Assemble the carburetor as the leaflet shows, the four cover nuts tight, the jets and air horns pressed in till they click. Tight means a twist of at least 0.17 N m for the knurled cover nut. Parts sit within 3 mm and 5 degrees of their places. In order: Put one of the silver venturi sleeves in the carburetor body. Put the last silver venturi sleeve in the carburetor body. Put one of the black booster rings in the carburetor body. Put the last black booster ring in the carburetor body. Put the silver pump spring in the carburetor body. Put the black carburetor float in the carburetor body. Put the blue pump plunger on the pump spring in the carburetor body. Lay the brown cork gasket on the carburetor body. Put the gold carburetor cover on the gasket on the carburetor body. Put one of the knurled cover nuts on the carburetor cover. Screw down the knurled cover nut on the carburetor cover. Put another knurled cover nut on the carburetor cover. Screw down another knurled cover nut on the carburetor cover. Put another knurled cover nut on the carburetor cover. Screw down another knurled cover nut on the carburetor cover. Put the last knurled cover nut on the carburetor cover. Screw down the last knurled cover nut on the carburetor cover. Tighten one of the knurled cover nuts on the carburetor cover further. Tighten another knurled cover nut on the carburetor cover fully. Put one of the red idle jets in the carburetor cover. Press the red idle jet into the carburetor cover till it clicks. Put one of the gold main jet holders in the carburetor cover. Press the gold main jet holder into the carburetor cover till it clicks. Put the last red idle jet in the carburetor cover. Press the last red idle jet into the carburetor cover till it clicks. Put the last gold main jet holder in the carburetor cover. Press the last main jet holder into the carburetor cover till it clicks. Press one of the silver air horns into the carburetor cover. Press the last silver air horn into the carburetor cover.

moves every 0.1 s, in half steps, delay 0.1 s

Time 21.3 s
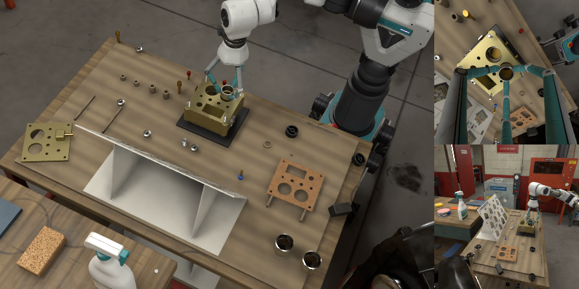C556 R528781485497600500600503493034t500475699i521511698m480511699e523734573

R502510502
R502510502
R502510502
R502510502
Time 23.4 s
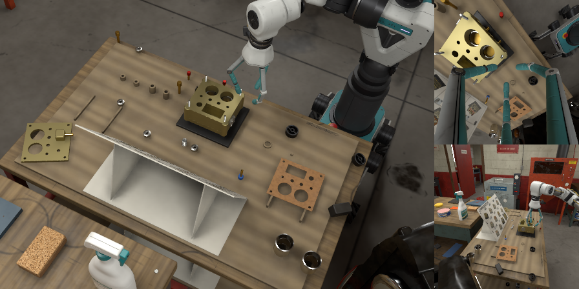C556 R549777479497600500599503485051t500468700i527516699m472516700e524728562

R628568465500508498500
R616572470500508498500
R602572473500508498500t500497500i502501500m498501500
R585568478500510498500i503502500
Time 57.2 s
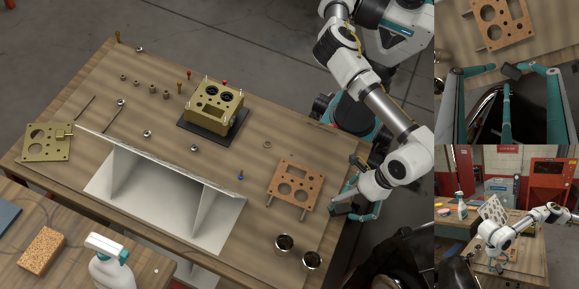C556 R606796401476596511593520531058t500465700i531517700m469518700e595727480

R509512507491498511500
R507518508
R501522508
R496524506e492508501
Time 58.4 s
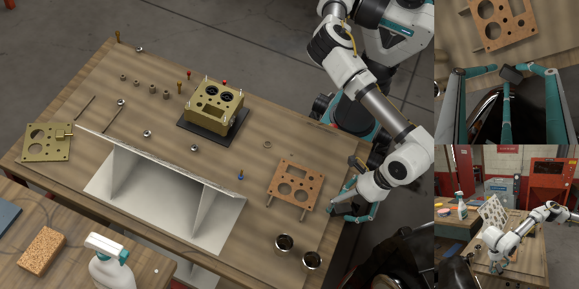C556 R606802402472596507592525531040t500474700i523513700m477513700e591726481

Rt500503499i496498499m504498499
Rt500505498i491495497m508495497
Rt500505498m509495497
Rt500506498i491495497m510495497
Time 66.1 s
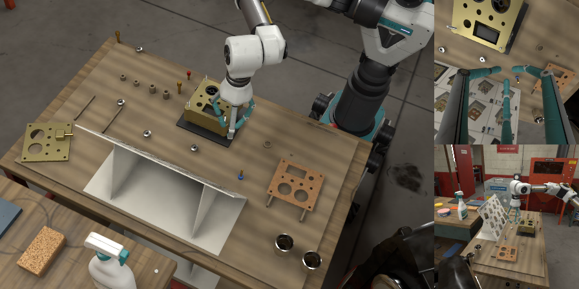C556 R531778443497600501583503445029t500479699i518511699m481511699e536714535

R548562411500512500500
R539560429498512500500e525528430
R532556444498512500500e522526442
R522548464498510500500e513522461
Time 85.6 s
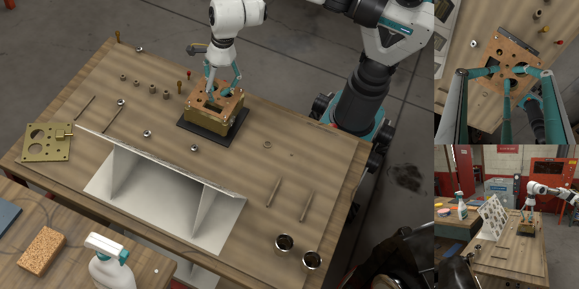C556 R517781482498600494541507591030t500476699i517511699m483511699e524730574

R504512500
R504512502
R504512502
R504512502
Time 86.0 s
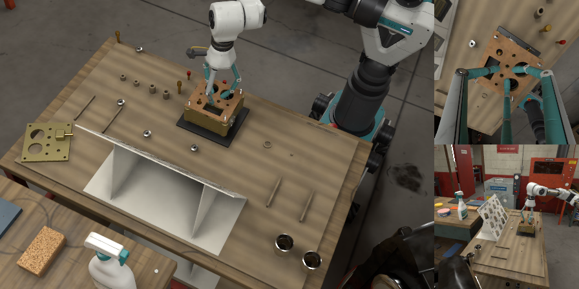C556 R518783482498600494542507591030t500476699i517511699m483511699e523731574

R506510502e498502502
Re502498502
R504500502
hold
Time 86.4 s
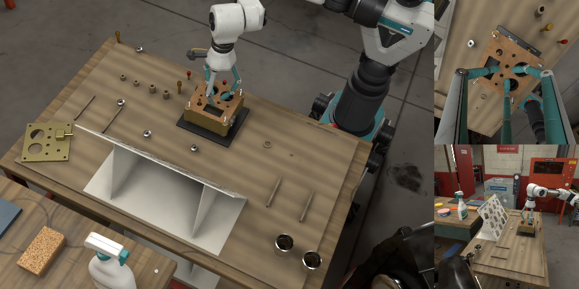C556 R518784482497600494542507591029t500476699i517511699m484511699e523731574

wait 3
Rt500505499
hold
hold
Rt500504499i499498499m501498499
Rt500499500i504501500m496501500
Rt500493500i510504500m490504500
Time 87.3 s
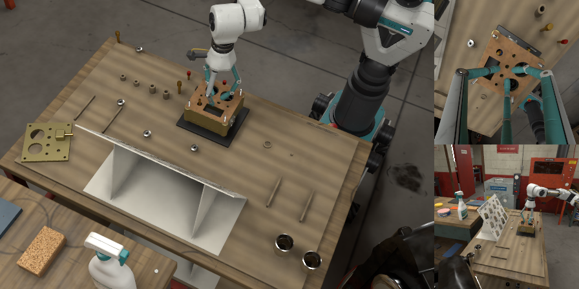C556 R518785482498600494542507591029t500477699i516511699m484511699e523731575

R504494502t500491501i512505501m488505501
R504476500
R504454500t500497500
R504438500
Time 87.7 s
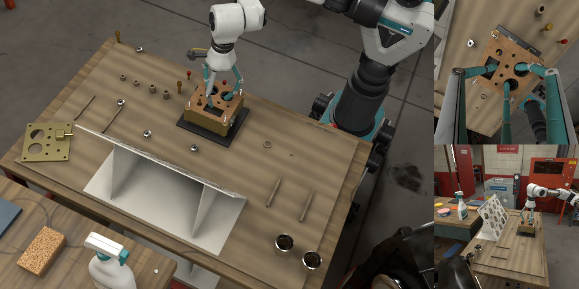C556 R518783482498600494542507591051t500468700i528516700m472516700e524730574

R504438502
R502454502
R502472502
hold
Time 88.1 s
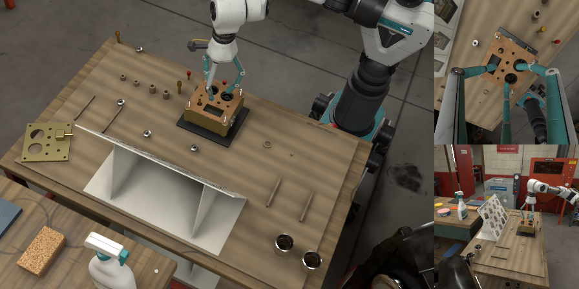C556 R518775482498600494541507591052t500467699i528516700m472516700e524727573

hold
hold
hold
B500499500
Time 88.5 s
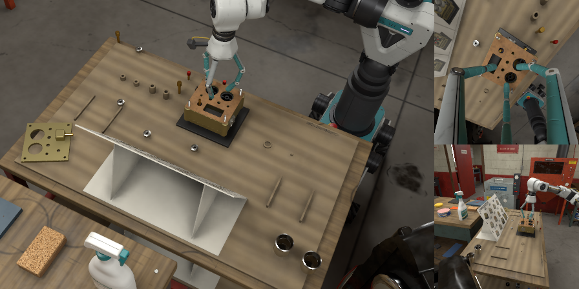C556 R518774482498600494542507591052t500467699i528516700m472516700e524727573

B502495500
B506487500
B510477500
B513467500
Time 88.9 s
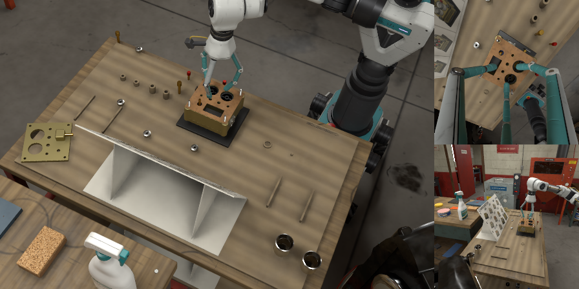C556 R513774482497600494541507591052t500467699i528516700m472516700e519727574

B516459500
B520452501
B523447501
B525442500
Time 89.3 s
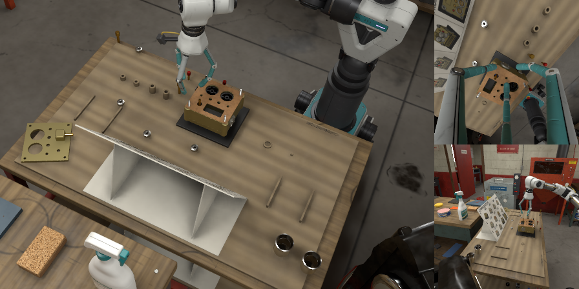C556 R491774486497600494541507591052t500467699i528516700m472516700e497728577

R502498502 B526439500
B526437500
B527437500
B527438500
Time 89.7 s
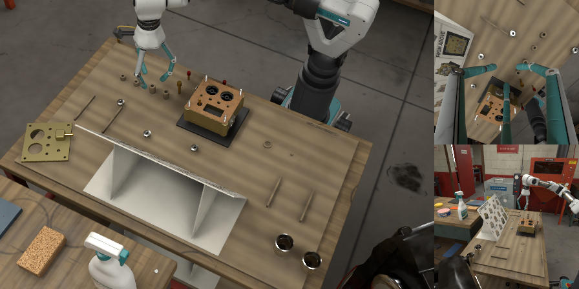C556 R462774490498600494541507591052t500467699i528516700m472516700e469728581

B525440501
B523444501
B521449500
B519456500
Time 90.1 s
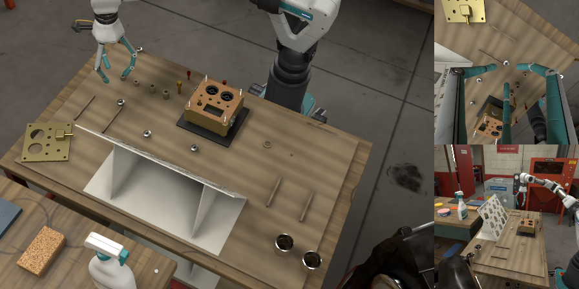C556 R436774494498600494541507591052t500467699i528516700m472516700e443727584

B515464500
B512472500
B508481500
B504491500
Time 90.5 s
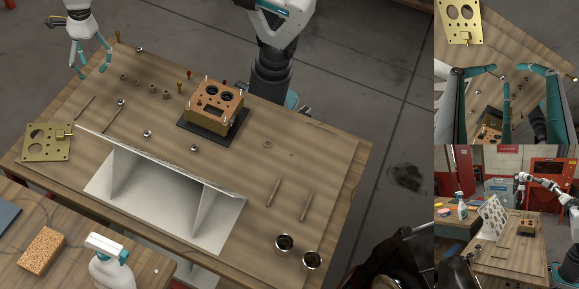C556 R422774495498600494541507591052t500467699i528516700m472516700e429727585

hold
hold
hold
hold
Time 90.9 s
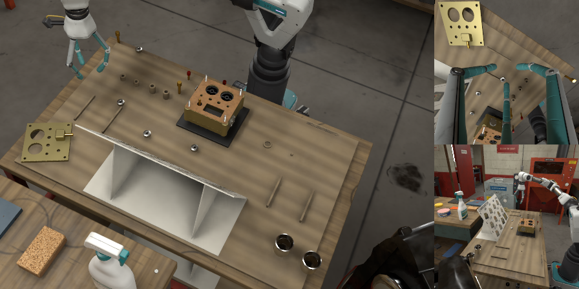C556 R423774495497600494541507591052t500467699i528516700m472516700e429727585

hold
hold
hold
hold
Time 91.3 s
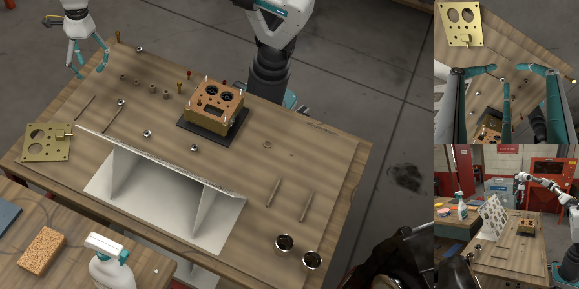C556 R422774495498600494541507591052t500467699i528516700m472516700e428727586

hold
R495502480500528498500
R485506459500556498500t500498500i502501500m498501500
R473514432500578496500
R464518412500586498500t500498500i502501500m498501500e510482413
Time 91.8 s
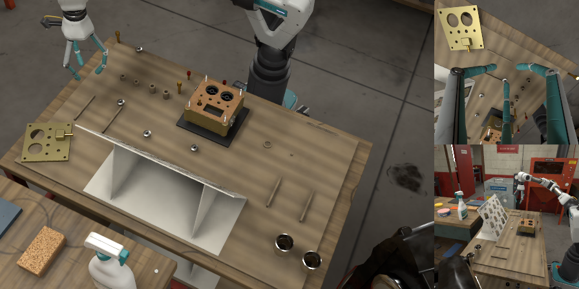C556 R421775492498600494556506583054t500466699i529517700m471517700e429726581

R455524397500590498500t500493500i506504500m494504500
R450528387500592498500t500497500i503501500m497502500
R448534383500592498500t500494500i506503500m494503500
R448540385500592498500t500498500i503501500m497501500
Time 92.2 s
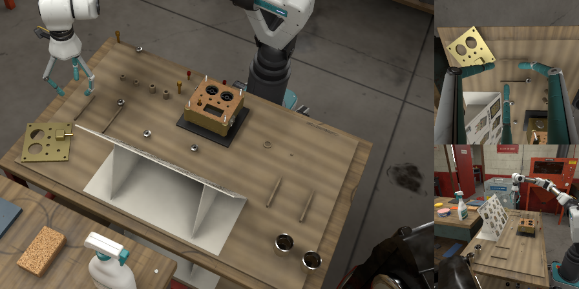C556 R414779476498600496589504546064t500461699i533519700m467519700e432724563

R451550391500590500500t500493500i507504500m493504500e539512365
R453558397500590500500t500498500i502502500m498501500
R460562410500590500500t500493500i506504500m494503500
R467564424500592500500t500497500i502501500m498501500
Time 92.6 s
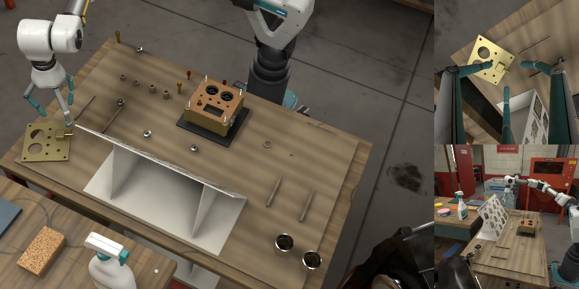C556 R406787458498600499600502498077t500455699i539523700m461522700e438726542

R476564445500592502500t500493500i506504500m494504500
R486562463502588502500t500498500i502501500m498502500
R493552480500572502500t500493500i506504500m494504500e519528455
R499540490500552502500t500490500i510505500m491505500
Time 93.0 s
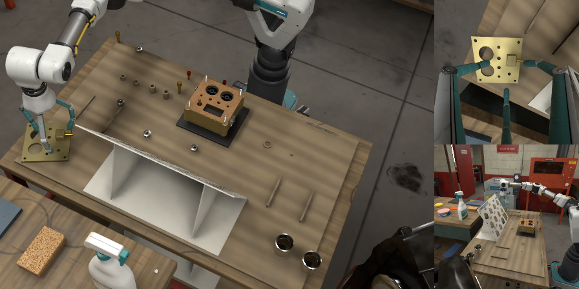C556 R402798448498600501587502451088t500449699i544526700m456525700e443732531

R502524498500530502500t500485500i514508500m487508500
Rt500488500i511506500m489506500
hold
hold
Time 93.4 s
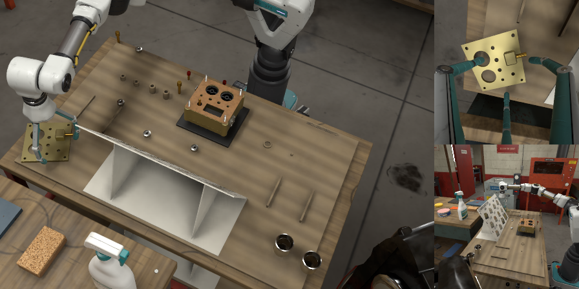C556 R402802447498600501577503436121t500433700i558534700m442533700e444733530

hold
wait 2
R502502500
R500508498498500500500
R502520498
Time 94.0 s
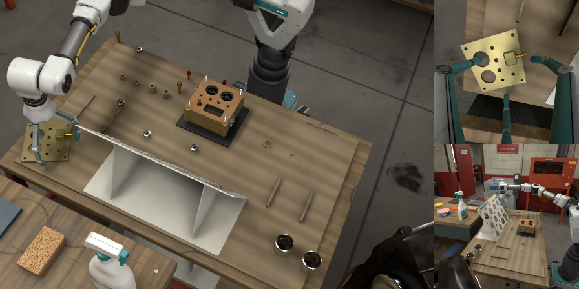C556 R402803447498600501577503436123t500432700i559534700m441534700e444733530

R502528500
R504526502
R504518502
hold
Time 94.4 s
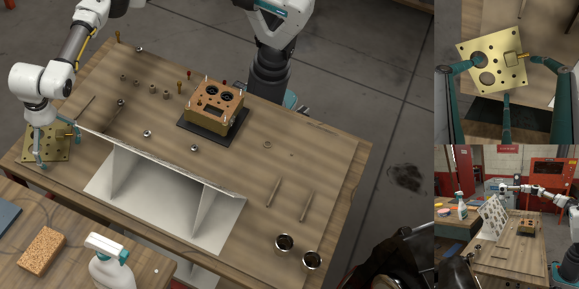C556 R402807447498600501577502436123t500432700i559534699m441534700e443735530

hold
hold
Rt500503500i497499500m502499500
Rt500509500i492496500m507496500
Rt500512500i489494500m510494500
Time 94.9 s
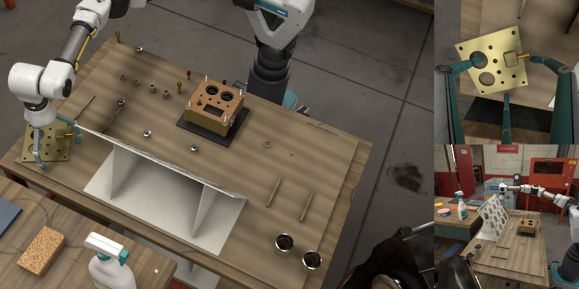C556 R402807447498600500577502436122t500433699i559534699m441533699e443736530

Rt500513500i488494500m511494500
Rt500513500i488493500m511494500
R502506502t500512501i488493501m511494501
Rt500506501i490494501m510495501
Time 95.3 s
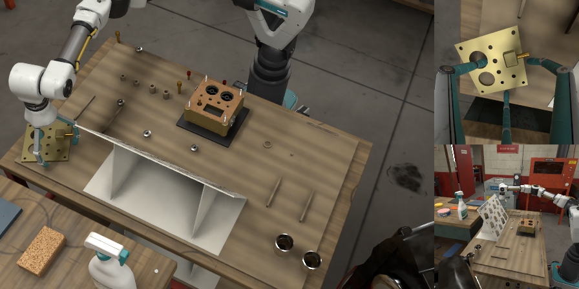C556 R402807447498600500577502436098t500445699i549528699m451528699e443735530

Rt500510500i488493501m511494500
Rt500520497i477487497m522487497
Rt500529495i466480494m533481494
hold
R504502502500502500500m532480494
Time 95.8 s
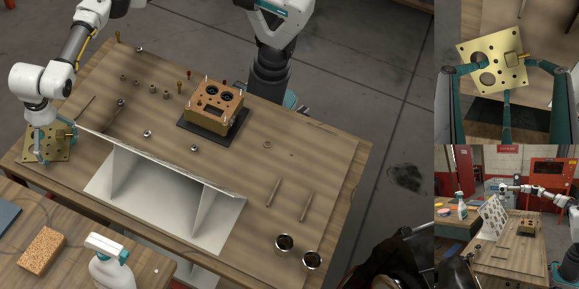C556 R402807447498600500577502436090t500449699i545527699m456526699e443736530

R508482503502510500500i467480494
R513458509502522500500m531480494
R527428518502536502500
R542400529500546502500e491446539
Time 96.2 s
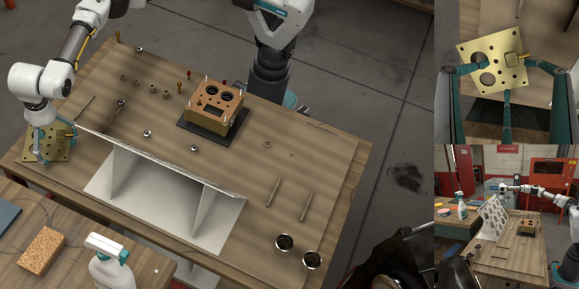C556 R402805447499600501572502431090t500449699i544527699m456527699e442733532

R561388538500554502500e489432553
R579390543500558500500
R597400544500558500500i469479494m531479494
R611412545502558498500
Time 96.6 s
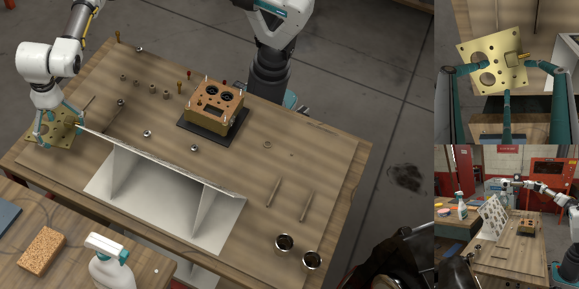C556 R411789452498600501550502413090t500449699i544527699m456527699e440722543

R621424544502558498500
R625434544502558498500e501452550
R627444546502560498500e505452546
R629450548502560498500e507456542
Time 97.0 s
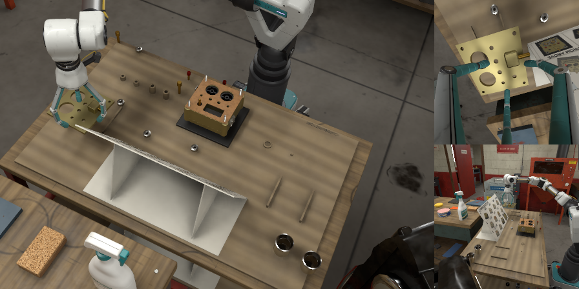C556 R429777458499600501520502402089t500449699i544527699m456527699e439713552

R635460547502560498500e509460538
R641466545502558498500i470478494m530478494e512460531
R645470544500558500500e516458527
R645476544500558498500e521454521
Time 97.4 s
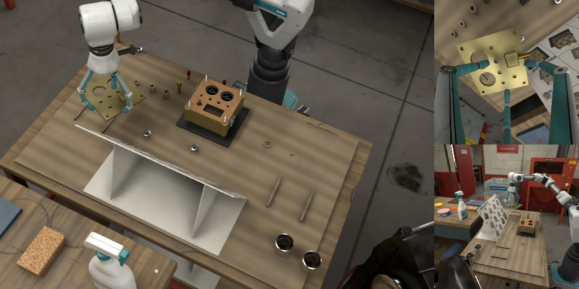C556 R450771465499600502488502401089t500449699i544527699m456527699e441706559

R641482541502558498500
R641486537502560498500
R641488535502560498500
R641492535502560498500e523472490
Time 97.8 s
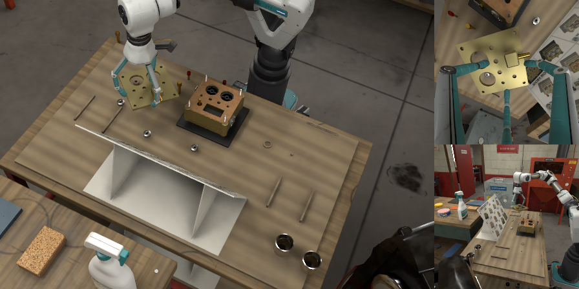C556 R472769471500600502457501410089t500449699i544527699m456526699e446698560

R639498535500558498500e521480485
R637504535500558498500e514492475
R628510530500558498500e520488471
R620514524502558498500e520492465
